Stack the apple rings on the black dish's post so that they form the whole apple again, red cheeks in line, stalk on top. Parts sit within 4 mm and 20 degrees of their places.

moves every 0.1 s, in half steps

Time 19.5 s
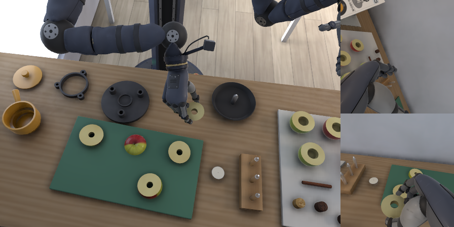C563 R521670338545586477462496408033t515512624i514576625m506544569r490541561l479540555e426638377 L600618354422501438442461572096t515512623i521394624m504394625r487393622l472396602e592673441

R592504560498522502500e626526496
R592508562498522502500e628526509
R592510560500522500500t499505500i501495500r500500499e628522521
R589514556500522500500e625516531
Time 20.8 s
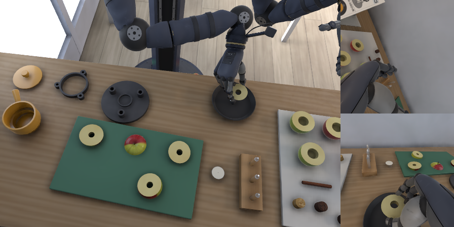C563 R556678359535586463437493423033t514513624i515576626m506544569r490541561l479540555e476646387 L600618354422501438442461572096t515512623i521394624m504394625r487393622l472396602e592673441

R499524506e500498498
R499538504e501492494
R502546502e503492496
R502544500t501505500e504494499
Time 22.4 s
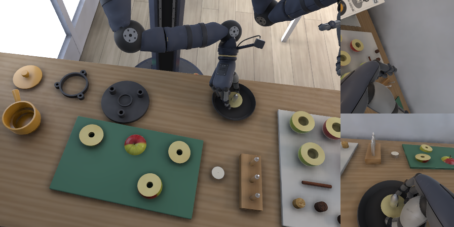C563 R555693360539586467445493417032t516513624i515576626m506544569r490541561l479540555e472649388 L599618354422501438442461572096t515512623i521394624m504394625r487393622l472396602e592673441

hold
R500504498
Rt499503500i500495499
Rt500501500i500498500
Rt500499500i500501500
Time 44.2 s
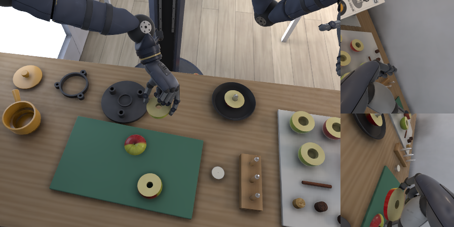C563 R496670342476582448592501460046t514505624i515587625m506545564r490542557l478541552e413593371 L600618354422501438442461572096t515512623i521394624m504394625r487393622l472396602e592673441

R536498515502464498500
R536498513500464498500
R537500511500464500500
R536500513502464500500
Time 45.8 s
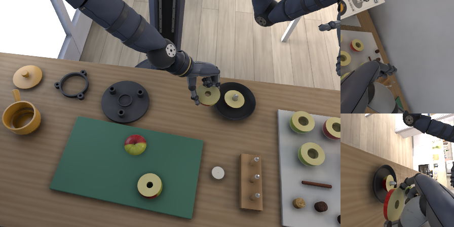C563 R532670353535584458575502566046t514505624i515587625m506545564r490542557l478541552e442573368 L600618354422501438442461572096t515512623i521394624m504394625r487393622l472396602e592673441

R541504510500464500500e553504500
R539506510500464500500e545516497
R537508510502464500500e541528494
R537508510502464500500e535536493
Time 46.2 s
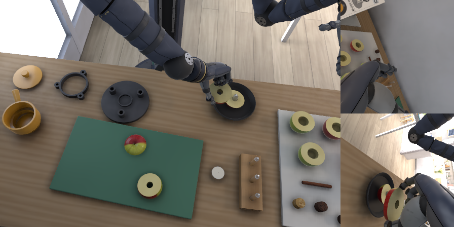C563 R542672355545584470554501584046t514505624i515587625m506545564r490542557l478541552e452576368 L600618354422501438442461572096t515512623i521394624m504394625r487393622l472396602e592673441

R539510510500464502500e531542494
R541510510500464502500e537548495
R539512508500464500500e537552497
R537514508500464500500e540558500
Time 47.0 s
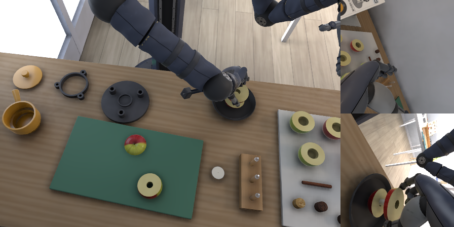C563 R556678360553585494510501600046t515505624i515587625m506545564r490542557l478541552e468599368 L600619354422501438442461572096t515512623i521394624m504394625r487393622l472396602e592673441

R502502502498498500500 Le500500500
hold
hold
Rt499507500
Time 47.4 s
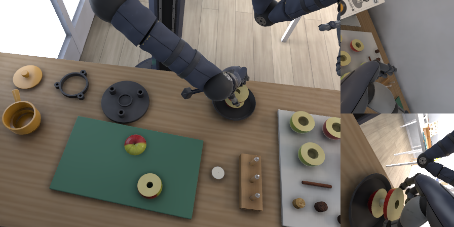C563 R556678360553584493509502600046t516505624i515587625m506545564r490542557l478541552e469600368 L600618354422501438442461572096t515512623i521394624m504394625r487393622l472396602e592673441

hold
R502504500e498510500
R504512501500502500500e500518500
R504522501500504500500e500528500
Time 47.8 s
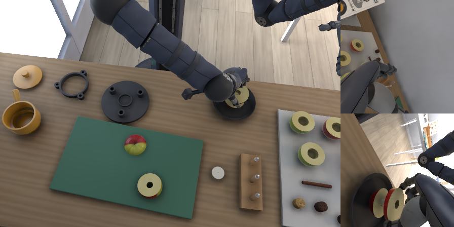C563 R557680360553585493510502599046t515505624i515587625m506545564r490542557l478541552e469601368 L600618354422501438442461572096t515512623i521394624m504394625r487393622l472396602e592673441

R504530501500504500500e498536502
R500532500e500534502
R500522500498502500500e494524501
R500510500e496514499
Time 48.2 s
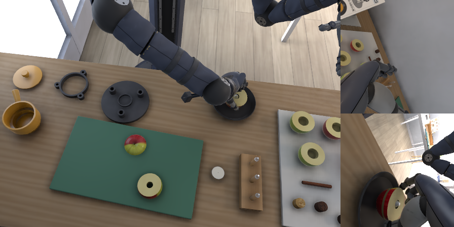C563 R557686360553585491512503599046t515505624i515587625m506545564r490542557l478541552e468608368 L600619354422501438442461572096t515512623i521394624m504394625r487393622l472396602e592673441

Re498504500
R500502500
hold
R500500500
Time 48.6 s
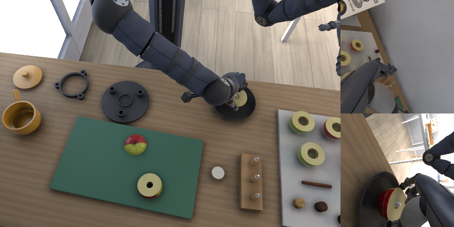C563 R557686360553585491512503599046t515505624i515587625m506545564r490542557l478541552e468609368 L600618354422501438442461572096t515512623i521394624m504394625r487393622l472396602e592673441

Rt499504500i500496500
Rt500501500i500500501
Rt500498500i500501500
Rt500497500i500502500
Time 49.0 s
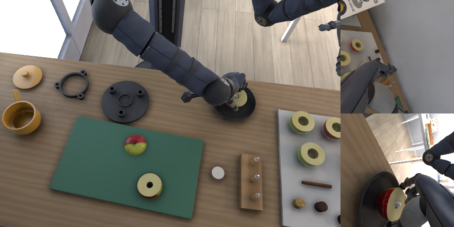C563 R557686360553585491512503599048t515504624i515589625m506545564r490542557l478541552e468609368 L600618354422501438442461572096t515512623i521394624m504394625r487393622l472396602e592673441

Rt500496500i500503500
Rt500493500i500508500m500499502r500500502l500500502
Ri500507500m500499505r500500503l500500503
Rm500499507r500500504l500499503
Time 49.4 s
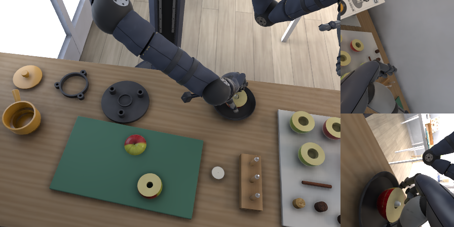C563 R557686360553584491512503599059t515497624i515597625m506544568r490542560l478541554e468609368 L600618354422501438442461572096t515512623i521394624m504394625r487393622l472396602e592673441

Rm500500506r500498506l501498504
Rm500500504r500498504
R500490500r500498503l501499504
R498474500m500500502r500500502l500500502e491494495
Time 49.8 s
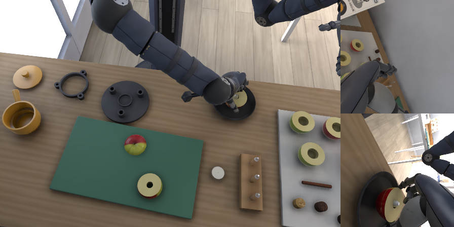C563 R557685360553585491512503599059t515496624i515598625m506544573r490540565l479539559e468608368 L600618354422501438442461572096t515512623i521394624m504394625r487393622l472396602e592673441

R489454492500504500500m500500501e469492489
R475436480500512498500l500500501e444490484
R457438459501518496500e427484485
R442458441501522496500e425490489
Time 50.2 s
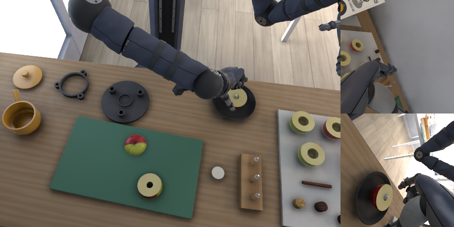C563 R550672353553584485523503597059t515496624i515598625m506544574r490541566l479539560e457606365 L600618354422501438442461572096t515512623i521394624m504394625r487393622l472396602e592673441

R432480429501524494500e426494493
R426492424499524494500e428496497
R425496422499524496500
R424498424499524496500
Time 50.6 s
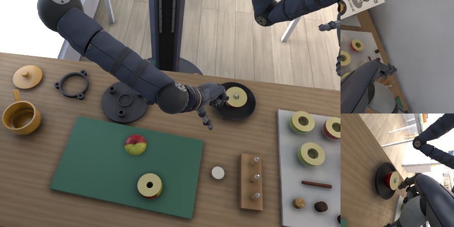C563 R534670336552582475540502591059t515496624i515598625m506544574r490541566l479539560e441605365 L600618354422501438442461572096t515512623i521394624m504394625r487393622l472396602e592673442

R424498424499524496500
R426498424499524496500
R429500423499524496500
R426502424499524496500
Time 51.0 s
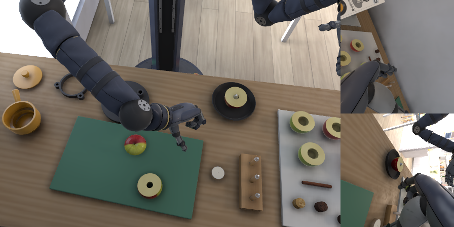C563 R517670318550579465557501582059t515496624i515598625m506544574r490541566l479539560e430606366 L600618354422501438442461572096t515512623i521394624m504394625r487393622l472396602e592673442

R426506424497526495500
R428512425497526495500
R430518425497524495500
R432524427497524495500
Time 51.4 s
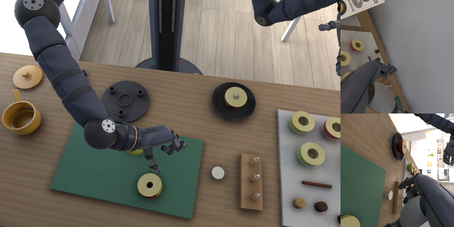C563 R501673301545577454571500570059t515496624i515598625m506544574r490541566l479539560e425611368 L599618354422501438442461572096t515512623i521394624m504394625r487393622l472396602e592673442

R435534432496524497500
R444542441496522497500
R460542458496516497500
R475532476498510500500
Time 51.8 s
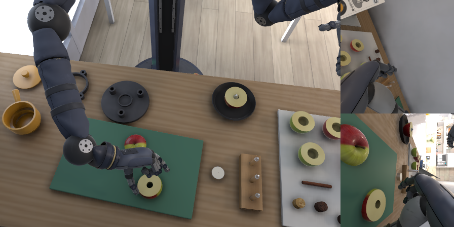C563 R490682289539575447581500559059t515496624i515598625m506544574r490541566l479539560e429618368 L599618354422501438442461572096t515512623i521394624m504394625r487393622l472396602e592673442

R487520490498506500500
R496508497
hold
hold
hold
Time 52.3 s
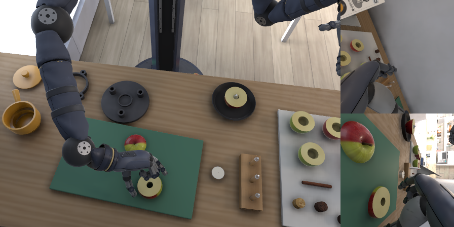C563 R489683289539575446582500558059t515496624i515598625m506544574r490541566l479539560e430620369 L600618354422501438442461572096t515512623i521394624m504394625r487393622l472396602e592673442

R500514500
R500530500
R500532500
R500528500
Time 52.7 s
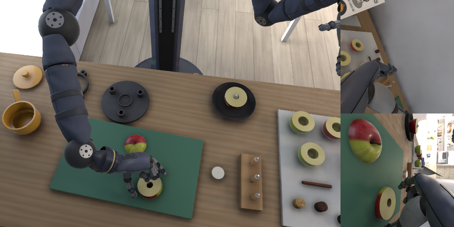C563 R489688289539575446582500558059t515496624i515598625m506544574r490541566l479539560e434623369 L600618354422501438442461572096t515512623i521394624m504394625r487393622l472396602e592673442

R500520498
R502514500
hold
hold
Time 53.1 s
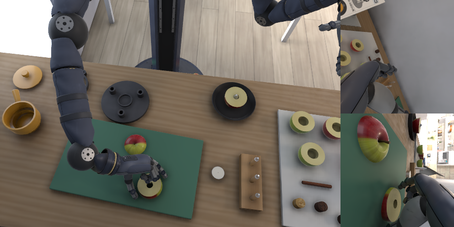C563 R489691288539575446582500558059t515496624i515598625m506544574r490541566l479539560e438625369 L600618354422501438442461572096t515512623i521394624m504394625r487393622l472396602e592673442

R498500500
hold
Rt500505500i500496500
R500502500t500506500i500495500
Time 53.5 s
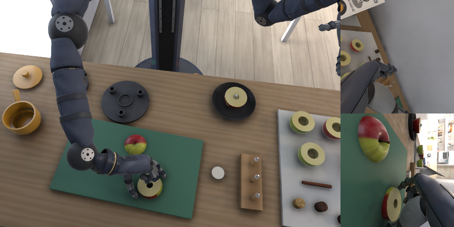C563 R489692288539575446582500558055t515499624i515595625m506544574r490541566l479539560e438625369 L600618354422501438442461572096t515512623i521394624m504394625r487393622l472396602e592673442

Rt500506500i500495500
R500502500t500506500i500495500
Rt500506500i500495500
Rt500506500i500495500
Rt500502500i500499500
Rt500506500i500495500m500500499r500500499l500501499
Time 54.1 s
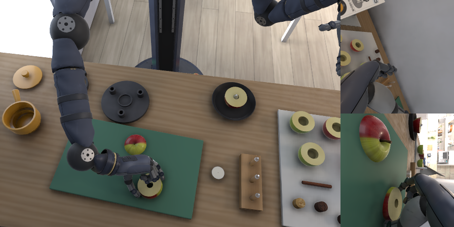C563 R489692288539575446582500558046t515506624i515589625m506544574r490541566l479539560e438626369 L600618354422501438442461572096t515512623i521394624m504394625r487393622l472396602e592673442

Rt500508500i500493500m500500497r500500497l501500497
Rt500509500i500491500l501500497
Rm500500497r500500497l501500497
Rm500500497r500500497l500500497
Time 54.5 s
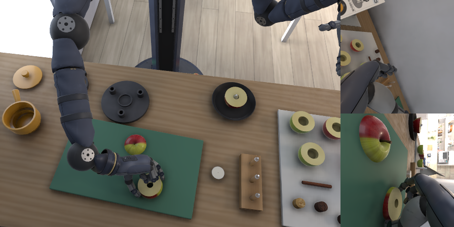C563 R489692288539575446582500558045t515506624i515588625m506544570r490540562l479539556e438626369 L600618354422501438442461572096t515512623i521394624m504394625r487393622l472396602e592673442

R500498500m500500497
R500490500m500500497r500500497l500501498
R500480500
R498468502m500500497r500501498l500501498
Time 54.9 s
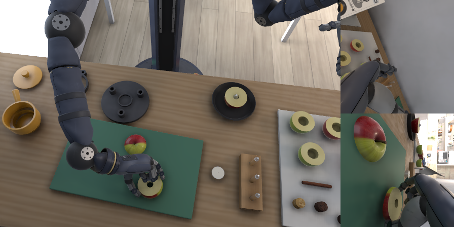C563 R489689288538575446582500558045t515506624i514588625m506544567r491540559l479540554e436624369 L600618354422501438442461572096t515512623i521394624m504394625r487393622l472396602e592673442

R497460504
R498464502
R500474500m500501499r499501499l500501499
R500488500
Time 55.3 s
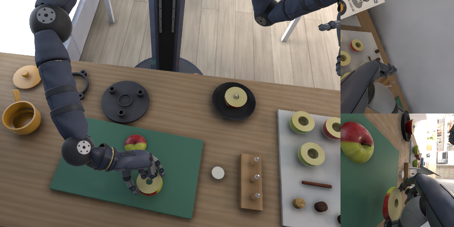C563 R489682289538575446582500558045t515506624i514588625m506544565r490542558l478541552e429620369 L600618354422501438442461572096t515512623i521394624m504394625r487393622l472396602e592673442

hold
hold
R517486519502498500500
R539472540502494500500
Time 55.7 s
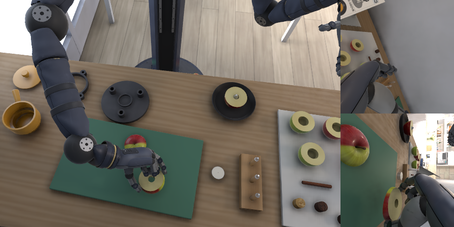C563 R491680291539575447581500559045t515506624i514588625m506545564r490542558l478541552e427618369 L600619354422501438442461572096t515512623i521394624m504394625r487393622l472396602e592673442

R554468559502494500500
R564470570502494498500e468464499
R570476575502492498500
R572484575504492501500
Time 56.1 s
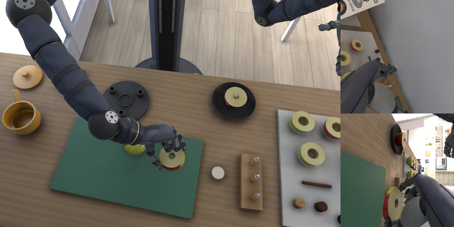C563 R506675307542576450578499563045t515506624i514588625m506545564r490542558l478541552e420611369 L600618354422501438442461572096t515512623i521394624m504394625r487393622l472396602e592673441

R572490575504492499500
R572492575504492499500
R570496573504492501500
R570496571502492498500
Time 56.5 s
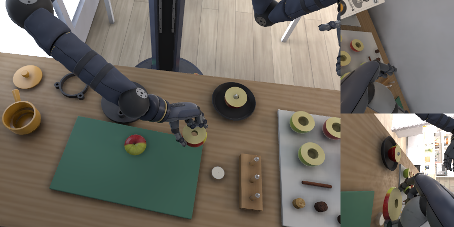C563 R522673323544577454574497567045t515506624i514588625m506545564r490542558l478541552e423607368 L600618354422501438442461572096t515512623i521394624m504394625r487393622l472396602e592673441

R570500573502492498500
R570500573504492501500
R570502573504492501500
R570504573502492498500
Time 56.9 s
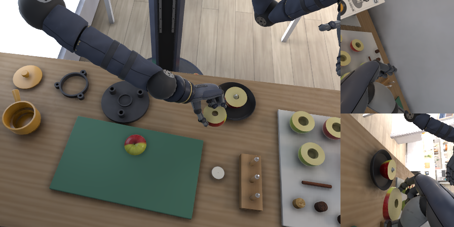C563 R538674340547578459570495571045t515506624i514588625m506545564r490542558l478541552e431604366 L600618354422501438442461572096t515512623i521394624m504394625r487393622l472396602e592673441

R572504573502492498500
R570506571504492501500
R563512566504492501500
R554516557502494500500
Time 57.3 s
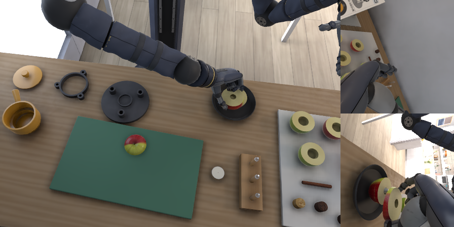C563 R553676355549579464566494575045t515507624i514588625m506545564r490542558l478541552e444603364 L600618354422501438442461572096t515512623i521394624m504394625r487393622l472396602e592673441

R537514540
R521508521500498498500
R507504509
hold
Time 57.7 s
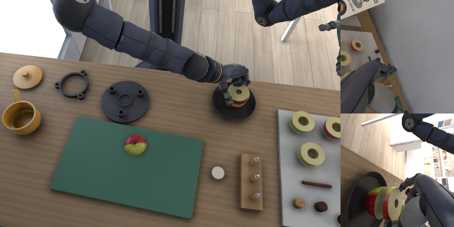C563 R557678359550579464565493576045t515507624i514588625m506545564r490542558l478541552e449604365 L600618354422501438442461572096t515512623i521394624m504394625r487393622l472396602e592673441

hold
R500500500
hold
R499504504
R499510506
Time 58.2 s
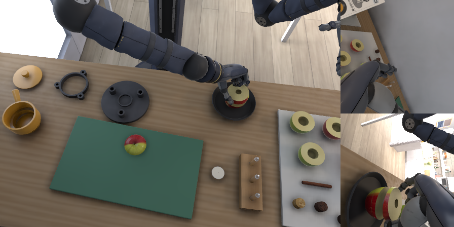C563 R557679360550579465565493576045t515507624i514588625m506545564r490542558l478541552e449604365 L600618354422501438442461572096t515512623i521394624m504394625r487393622l472396602e592673441

R499514504
R500516502
R498514500
R498510500
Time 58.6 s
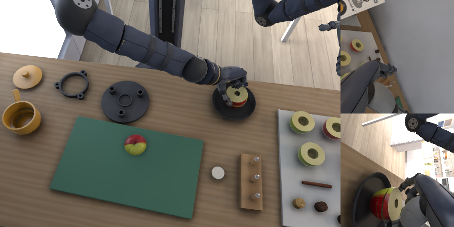C563 R557682360550579464565493576045t515507624i514588625m506545564r490542558l478541552e449607365 L600618354422501438442461572096t515512623i521394624m504394625r487393622l472396602e592673441

R498504500
hold
hold
R500500500t500504500i501496500
Rt499500500i500499500
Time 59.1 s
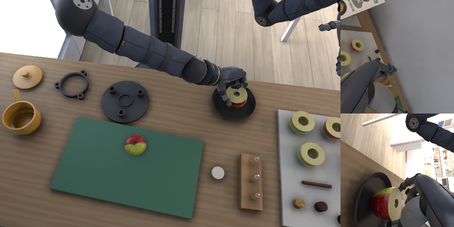C563 R557682360550579464565493576046t515506624i515589625m506545564r490542558l478541552e449607365 L600618354422501438442461572096t515512623i521394624m504394625r487393622l472396602e592673441

Rt500498500i500502500
Rt500497500i499503500
Rt501496500i500504500
Rt500494500i500505500m500499502r500500502l500500502
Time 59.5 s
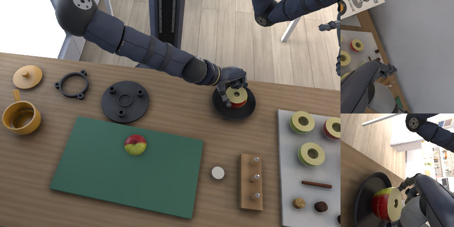C563 R557682360550579464565493576051t515502624i514593625m506545564r490542558l478541552e449607365 L600618354422501438442461572096t515512623i521394624m504394625r487393622l472396602e592673441

Rm500499505r500500503l501498503
Rm500499507r500499504l501497503
Rm500500506r500500504l500499503
Rm500500504l500500502
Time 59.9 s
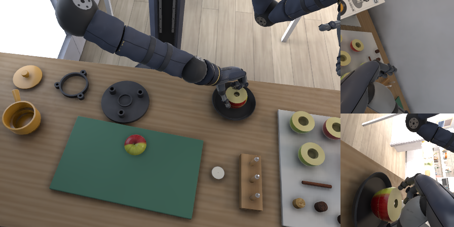C563 R557682360550579464565493576056t515499624i514595625m506543572r490541562l478539556e449607365 L600618354422501438442461572096t515512623i521394624m504394625r487393622l472396602e592673441

R500490500500502502500m500500503r500500502l500500502
R500474500500506502500r500500502
R492462497500514500500l500500502
R477454491500524500500r500499501
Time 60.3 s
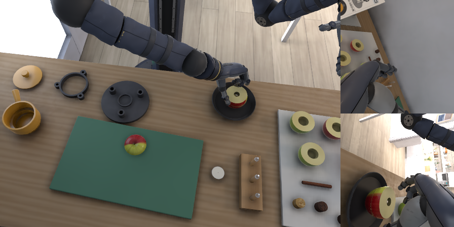C563 R556676359547579461571493570056t515499624i514595625m506543574r490541565l478539558e450600364 L600619354422501438442461572096t515512623i521394624m504394625r487393622l472396602e592673441

R462458482498532500500r500499501l501500502
R453472479498536500500
R449482478500536502500
R447488476500536502500r500500501
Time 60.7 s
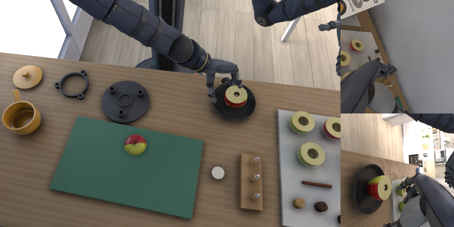C563 R544670354534579449587494549056t515499624i514595625m506543574r490541566l479539560e448581366 L600618354422501438442461572096t515512623i521394624m504394625r487393622l472396602e592673441

R445492474498536502500
R445496474498536502500e493466509
R447498474500534502500e481482505
R445500474500534502500e475492502
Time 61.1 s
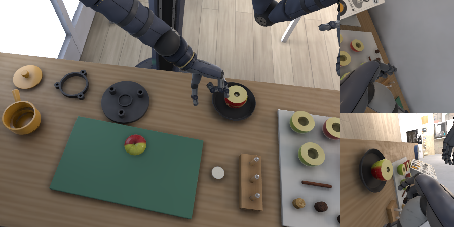C563 R532669348518579441597495524056t515499624i514595625m506543574r490541566l479539560e446573368 L600619354422501438442461572096t515512623i521394624m504394625r487393622l472396602e592673441

R446502472498536502500e472500500
R448500472498536502500e470510498
R450500472500536502500e466514497
R450500472500536502500e460516498
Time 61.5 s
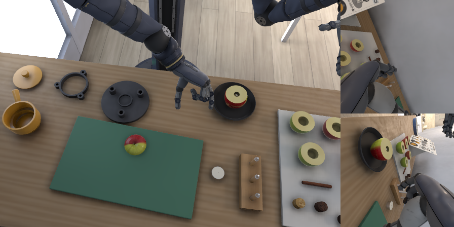C563 R519670341500579438600496496056t515499624i514595625m506543574r490541566l479539560e438575368 L600618354422501438442461572096t515512623i521394624m504394625r487393622l472396602e592672442

R448500470500534502500e462526498
R448500470500534502500e460532498
R448500470500536502500e454536499
R448502472500536502500e458542500
